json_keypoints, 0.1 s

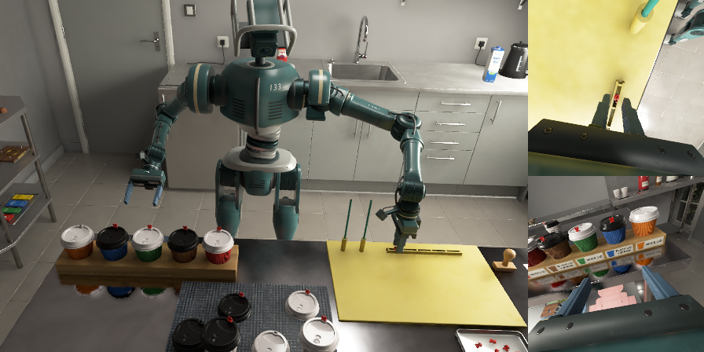R 362 -371 84, 93 0 -37, 0 -100 0, 89. L 444 487 38, 0 0 -100, -100 -7 0, 22. Base. Camera 1485 119 898, -85 -6 -52, -8 100 3
{"right": {"points": [250.9, -371.5, 128.3, 362.1, -317.0, 83.4, 362.4, -425.6, 83.7]}, "left": {"points": [444.6, 487.2, 157.5, 423.5, 485.9, 37.6, 465.3, 488.6, 37.5]}, "base": [0.0, 0.0, 0.000]}

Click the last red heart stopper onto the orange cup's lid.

{"left": {"points": [444.5, 487.1, 157.8, 434.4, 486.5, 37.8, 454.4, 487.8, 37.8]}, "base": [0.1, -0.1, 0.000]}
